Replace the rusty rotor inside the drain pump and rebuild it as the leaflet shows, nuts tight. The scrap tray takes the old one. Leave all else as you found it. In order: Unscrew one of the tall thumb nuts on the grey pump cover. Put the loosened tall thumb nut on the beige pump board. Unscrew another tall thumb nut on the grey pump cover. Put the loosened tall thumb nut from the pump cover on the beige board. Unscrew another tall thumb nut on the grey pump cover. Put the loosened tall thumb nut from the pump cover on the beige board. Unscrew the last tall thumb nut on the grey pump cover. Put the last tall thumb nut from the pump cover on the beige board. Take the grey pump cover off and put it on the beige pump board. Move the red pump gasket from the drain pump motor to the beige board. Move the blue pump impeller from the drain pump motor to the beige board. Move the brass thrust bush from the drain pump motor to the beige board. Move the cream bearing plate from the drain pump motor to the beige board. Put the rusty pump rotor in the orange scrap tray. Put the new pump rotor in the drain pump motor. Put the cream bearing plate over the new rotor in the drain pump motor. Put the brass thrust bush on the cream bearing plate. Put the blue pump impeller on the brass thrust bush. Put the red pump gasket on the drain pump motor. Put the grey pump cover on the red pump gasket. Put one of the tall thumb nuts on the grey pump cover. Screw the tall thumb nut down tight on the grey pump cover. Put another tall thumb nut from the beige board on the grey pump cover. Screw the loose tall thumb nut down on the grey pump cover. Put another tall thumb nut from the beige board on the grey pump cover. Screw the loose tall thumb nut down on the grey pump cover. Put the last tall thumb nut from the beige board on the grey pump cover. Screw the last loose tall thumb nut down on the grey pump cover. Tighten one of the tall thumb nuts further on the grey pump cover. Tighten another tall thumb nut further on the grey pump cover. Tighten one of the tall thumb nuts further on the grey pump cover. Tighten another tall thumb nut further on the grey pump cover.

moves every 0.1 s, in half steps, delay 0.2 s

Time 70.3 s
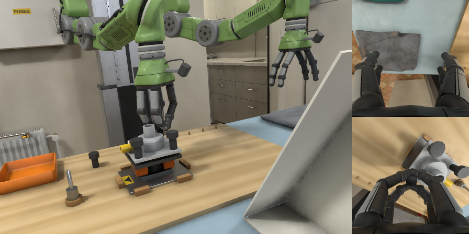C514 R486539398500600500449500414000t518496645i518505646m482503645r482495646e440482460 L590530459500600500408500460126t518574647i518426647m482426647r482574647e534487508

R499488498500604500500t500492502i500509501m500509502r500493501
R497490502500616500500t500494501
R497490502500618500500m500505501r500496501
R497494502500616500500
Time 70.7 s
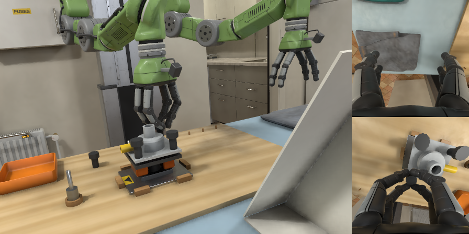C514 R486538398500600500406500466008t518487647i518512646m482512647r482489646e440484460 L591531459500600500408500460126t518574647i518426647m482426647r482574647e534487508

R498498501500616500500m500501500
R498500501500618500500
R498500501500616500500
R498498501500616500500
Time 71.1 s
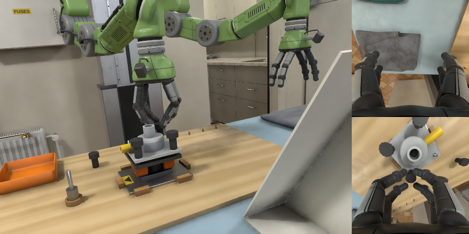C514 R486537398501600500409501542010t518487646i518513647m482514647r482487647e440488459 L591530459500600500408500460126t518574647i518426647m482426647r482574647e534487508

R498498501501616502500
R497500502500616500500
R498498501500616500500
R498498501500616500500
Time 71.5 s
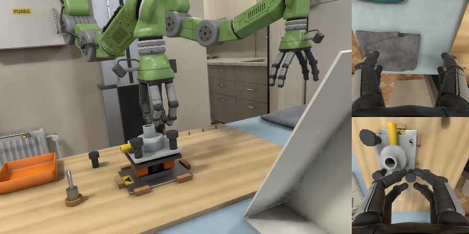C514 R486537398500600500476500597010t518487646i518513647m482514647r482487647e441492459 L591531459500600500408500460126t518574647i518426647m482426647r482574647e534487508

R498500501500618500500
R498500501500618500500
R498498501500616500500
R497498502500616500500
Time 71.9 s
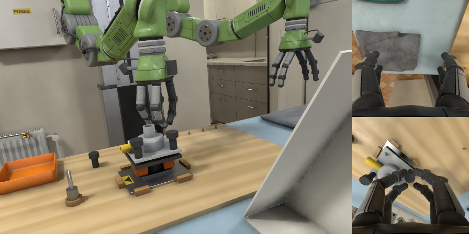C514 R486537398500600500569501572010t518487646i518513647m482514647r482487647e442495458 L591531459500600500408500460126t518574647i518426647m482426647r482574647e534487508

R497498502500616500500
R498500501500616500500
R498498501500616500500
R498498501499616498500
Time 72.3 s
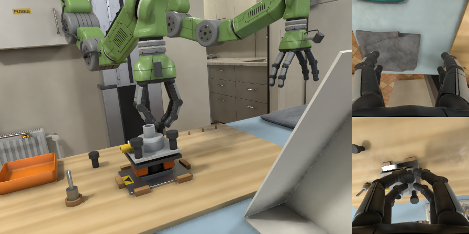C514 R486537398499600500600501503010t518487646i518513647m482514647r482487647e442498457 L591531459500600500408500460126t518574647i518426647m482426647r482574647e534487508

R497500500499618498500e501508494
R497504502500618500500
R497508502500616500500
R498508501500616500500
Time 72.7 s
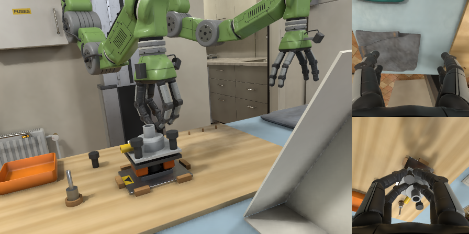C514 R486537398500600500565500424010t518487646i518513647m482514647r482487647e442500457 L591531459500600500408500460126t518574647i518426647m482426647r482574647e534487508

R497508502499602498500
R496504501499558498500
hold
R497498502500502500500
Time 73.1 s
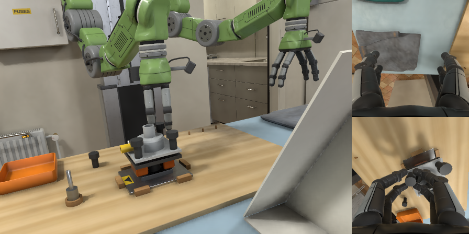C514 R486539398500600500493500400010t518487646i518513647m482513647r482487647e442503457 L591531459500600500408500460126t518574647i518426647m482426647r482574647e534487508

hold
hold
Rt500503500i500496500m500496500r500504500
Rt500504500i500494500m500495500r500505500
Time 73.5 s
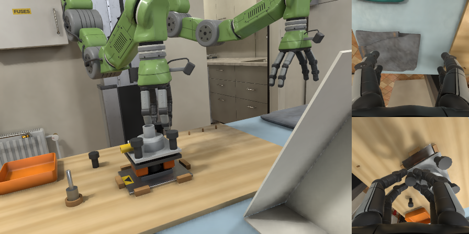C514 R486539398500600500490500401010t518487646i518513647m482513647r482487647e442503457 L591531459500600500408500460126t518574647i518426647m482426647r482574647e534487508

Rt500504500m500495500r500505500
Rt500504501i500494500m500494500r500505500
Rt500504501i500495500m500494500r500501500
Rt500505500m500494499
R498500501500494500500t500506497i500491495m500490495r500510495
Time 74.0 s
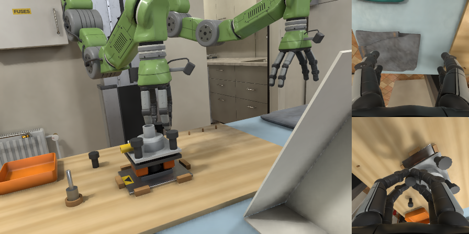C514 R486539398500600500490500401000t518492647i518507647m482509648r482491647e442503457 L591531459500600500408500460126t518574647i518426647m482426647r482574647e534487508

R498500501500474500500t500517490i500474484m500474484r500527485
R498498504502450499500t500527480i500460468m500460469r500541470
R500496503502418499500t500534474i500454459m500454460r500546461
R500496500500394500500t500533476m500455461
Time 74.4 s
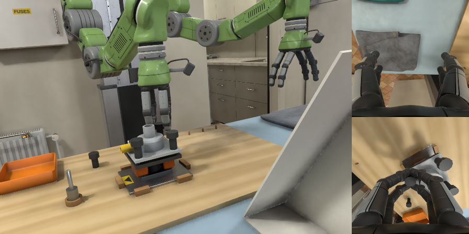C514 R486540398500600500503500400000t518495646i518505646m482505646r482495645e442503457 L590531459500600500408500460126t518574647i518426647m482426647r482574647e534487508

R498496501499386498500r500544462
R500496503499384498500
R500496503500386500500
R501496502500386500500
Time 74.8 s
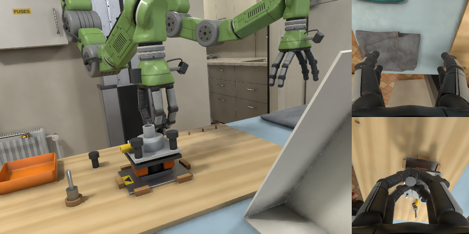C514 R485540398500600500573500432000t518496645i518505646m482504645r482495645e442501457 L590530459500600500408500460126t518574647i518426647m482426647r482574647e534487508

R501496502500386500500
R500496503500384500500
R500496503500384500500m500456462
R500496503499386498500
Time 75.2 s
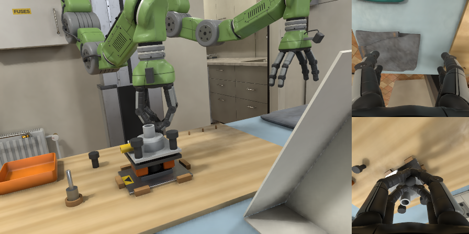C514 R485540398500600501599500512000t518496645i518505646m482504645r482495645e442498458 L590530459500600500408500460126t518574647i518426647m482426647r482574647e534487508

R500498503499386498500
R500498503500386500500
R500496503500386500500
R498498501500386500500
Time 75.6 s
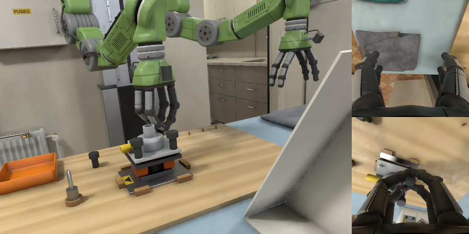C514 R485539398500600500555500584000t518496645i518505646m482504645r482495645e441496458 L590530459500600500408500460126t518574647i518426647m482426647r482574647e534487508

R500498500500384500500
R501496502499386498500
R500496503499386498500
R500498503500386500500
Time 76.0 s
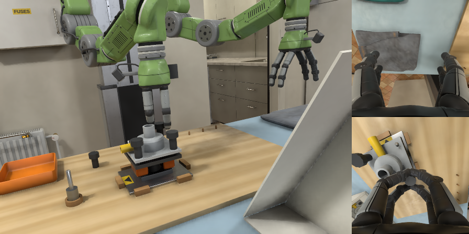C514 R485539398500600500471500596000t518496645i518505646m482504645r482495645e441493459 L590530459500600500408500460126t518574647i518426647m482426647r482574647e534487508

R501498502500386500500
R501498502499386498500
R500498503499384498500
R500498503500384500500
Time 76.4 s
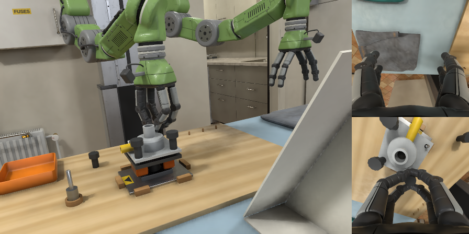C514 R485539397500600500408500540000t518496645i518505646m482504645r482495645e440489459 L590530459500600500408500460126t518574647i518426647m482426647r482574647e534487508

R500498503500386500500
R500498503500386500500
R500498503499386498500
R500498503499400498500
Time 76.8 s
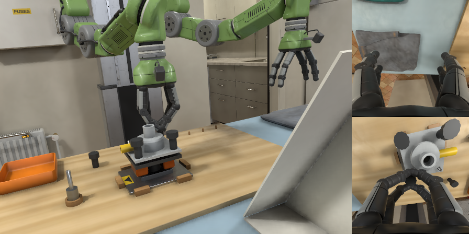C514 R485539398500600500411500455000t518496645i518505646m482504645r482495645e440486460 L590531459500600500408500460126t518574647i518426647m482426647r482574647e534487508

R498498501500444500500
R498498501500482500500
Rt500529480i500457465m500459467r500541468
Rt500523485i500463474m500465475r500535476
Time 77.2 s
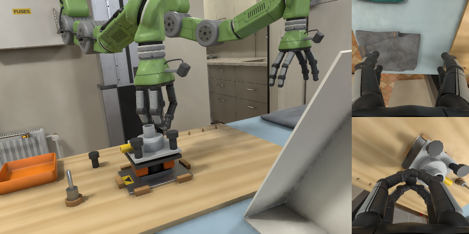C514 R486539398500600500450500413000t518496645i518505646m482504645r482495645e440484460 L590530459500600500408500460126t518574647i518426647m482426647r482574647e534487508

R498498501500504500500t500522486i500465476m500467477r500533478
R498498501500510500500t500513492i500476486m500478487r500522487
R500496503500528500500t500500499i500496496m500497497r500504497
R500492503500568500500t500492501i500508500m500508501r500492501
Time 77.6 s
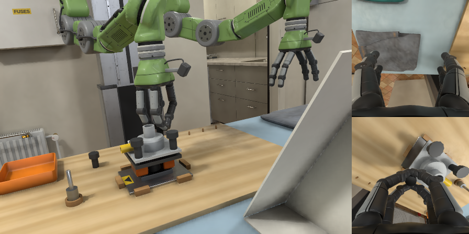C514 R486539398500600500449500414000t518496645i518505646m482504646r482495645e440484460 L590530459500600500408500460126t518574647i518426647m482426647r482574647e534487508

R500490500500602500500t500493501
R498490501500614500500i500507501m500506501
R497490502500616500500i500505501m500504500
R497494502500618500500m500502500
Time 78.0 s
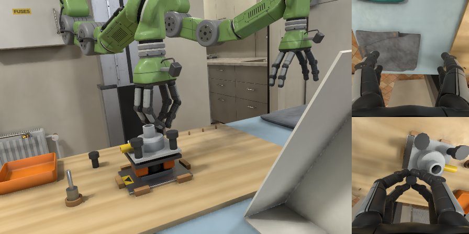C514 R486538398500600500410500456006t518488646i518511646m482511646r482489646e440486460 L591531459500600500408500460126t518574647i518426647m482426647r482574647e534487508

R498498501500618500500i500501500
R498500501500616500500
R498498501500616500500
R497500502500616500500
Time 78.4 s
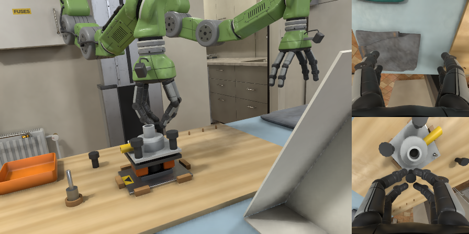C514 R486537398500600500409500542011t518487646i518514646m482514646r482487646e441490459 L591531459500600500408500460126t518574647i518426647m482426647r482574647e534487508

R498498501500616500500
R498500501500616500500
R498498501500616500500
R497500502500618500500
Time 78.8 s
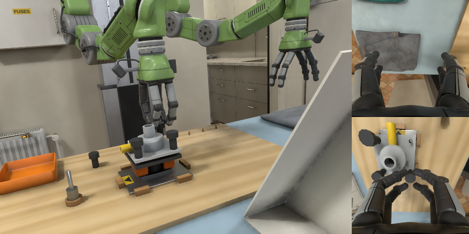C514 R486537398500600500476500597010t518487646i518513646m482514646r482487646e441494458 L591531459500600500408500460126t518574647i518426647m482426647r482574647e534487508

R497498500500618500500
R498498501500616500500
R498498501500616500500
R497500502500616500500
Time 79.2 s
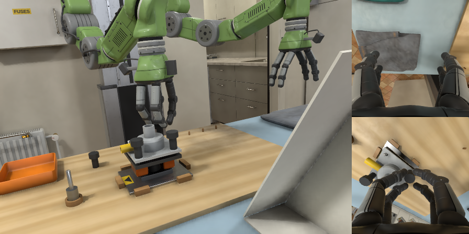C514 R486537398500600499561501580010t518487646i518513646m482514646r482487646e442497458 L591531459500600500408500460126t518574647i518426647m482426647r482574647e534487508

R496498501500616500500
R498498501502616499500
R498498501500616500500e504504495
R498498501500616500500e500500497
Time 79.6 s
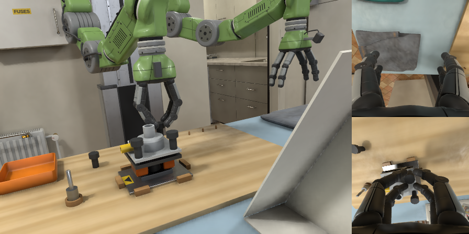C514 R486537398499600500600501503010t518487646i518513646m482514646r482487646e442499457 L591531459500600500408500460126t518574647i518426647m482426647r482574647e534487508

R497502502500616500500
R497506502500618500500
R498506501499618498500
R497508500499616498500
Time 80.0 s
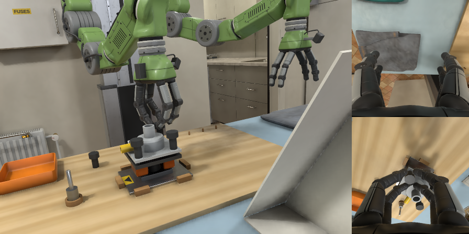C514 R486537398499600501565501424010t518487646i518513646m482514646r482487646e443501456 L591531459500600500408500460126t518574647i518426647m482426647r482574647e534487508

R496506501500602500500
R496504501500558500500m500501500
hold
R497498502500502500500
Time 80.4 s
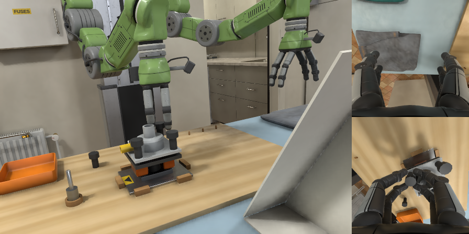C514 R486539398500600500492500400010t518487646i518513646m482513646r482487646e442503456 L591531459500600500408500460126t518574647i518426647m482426647r482574647e534487508

R497498502
hold
Rt500504500i500497500m500497500r500503500
Rt500505500i500496500m500496500r500504500
Rr500504500
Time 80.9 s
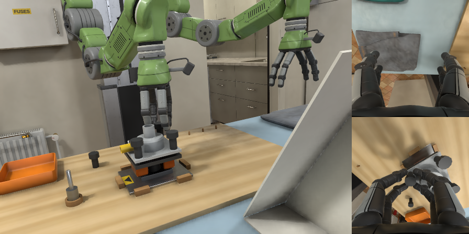C514 R486539398500600500489500401010t518487646i518513646m482513646r482487646e442503456 L591531459500600500408500460126t518574647i518426647m482426647r482574647e534487508

Rt500505500i500496500m500496500r500505500
Rt500505500i500496500m500496500r500505500
Ri500496500m500495500r500505500
R498498501500492500500t500502500i500495500m500501500
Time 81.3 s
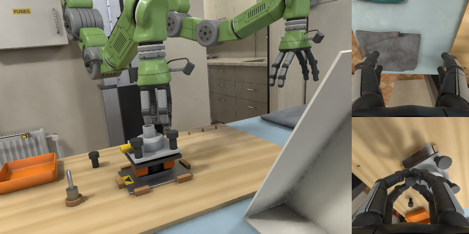C514 R486539398500600500489500401000t518494647i518509646m482509647r482492647e442503456 L591531459500600500408500460126t518574647i518426647m482426647r482574647e534487508

R497498502500474500500t500509496i500487494m500487494r500514494
R497498502500450500500t500518490i500475486m500475486r500525485
R498498501500418500500t500519489i500474484m500473485r500526484
R498498501500396500500t500522487i500470481m500470482r500530481
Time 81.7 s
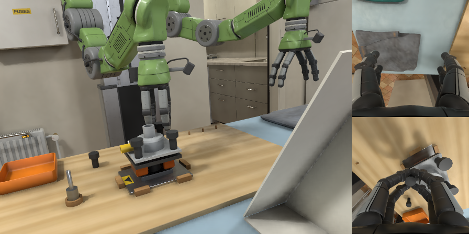C514 R485539398500600500504500400000t518495647i518507647m482507646r482495647e442503456 L591531459500600500408500460126t518574647i518426647m482426647r482574647e534487508

R498496501500386500500t500525484i500466476m500467477r500534476
R498498501500386500500t500527481i500462471m500463472r500538471
R498498501500386500500t500530478i500458466m500460468r500541466
R498496501500386500500t500533475i500455461m500457463r500544461
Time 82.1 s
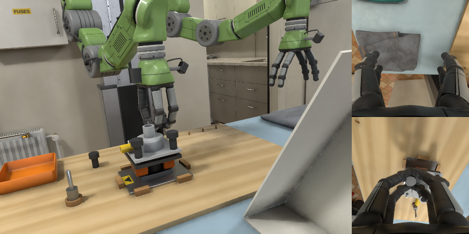C514 R485539398499600500573501432000t519497646i518506646m482505645r482496646e442501457 L591531459500600500408500460126t518574647i518426647m482426647r482574647e534487508

R498496501502386499500m500457463r500545460
R500498503502386499500
R500498503500386500500
R497498502499384498500
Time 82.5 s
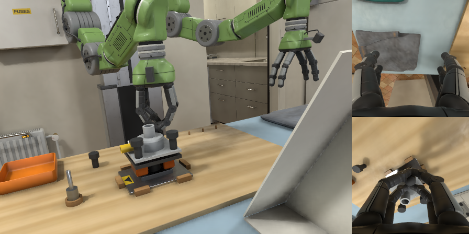C514 R485539398500600501599500512000t519498646i518506646m482504645r482496646e442499457 L591531459500600500408500460126t518574647i518426647m482426647r482574647e534487508

R497498502499386498500
R498498501500386500500
R498500501500386500500
R498500501500384500500
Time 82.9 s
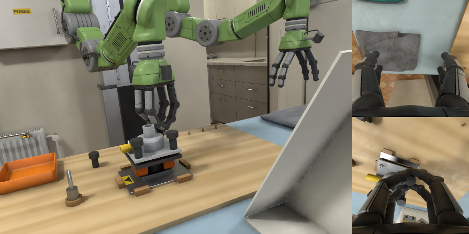C514 R485539398500600500555500584000t519498645i518506646m482504645r482496646e441496458 L591531459500600500408500460126t518574647i518426647m482426647r482574647e534487508

R498498501500384500500
R498498501500386500500
R498498501499386498500
R498498501499386498500
